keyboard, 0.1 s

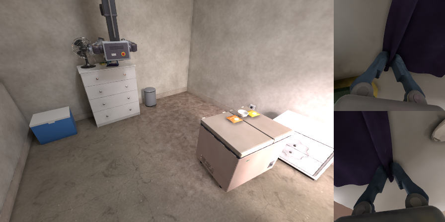R -791 491 2310, -1 100 0, -19 0 98, 4. L -930 491 2283, 0 100 1, 19 1 -98, 3. Base. Camera 1457, 0 51 86, 100 0 0

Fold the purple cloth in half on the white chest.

R> r4 s1 i1 z2 L> d1 r4 s1 i1 z2
